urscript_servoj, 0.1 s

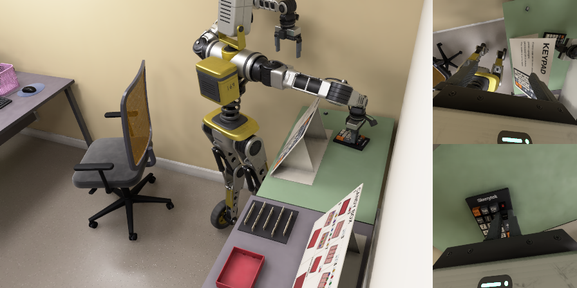R joints 88 85 -124 98 -96 55 -83, 322 -476 42, 0 0 -100, -99 -15 0, 15. L joints 125 -9 -82 86 125 -94 98, 260 -131 422, 0 0 -100, 0 -100 0, 110. Torso joints 477. Base. Camera -1010 -1199 1197, 47 64 -61, 74 -66 -12
servoj([1.5383, 1.4849, -2.1598, 1.7148, -1.6773, 0.9609, -1.4520]) # right
rq_move(221) # right
servoj([2.1884, -0.1593, -1.4356, 1.4964, 2.1772, -1.6322, 1.7190]) # left
rq_move(0) # left
set_torso([0.477])
set_base([0.000, 0.000, 0.0000])

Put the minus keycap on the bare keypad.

servoj([1.5352, 1.4809, -2.1606, 1.7125, -1.6761, 0.9566, -1.4511]) # right
rq_move(186) # right
set_base([0.000, 0.000, 0.0003])
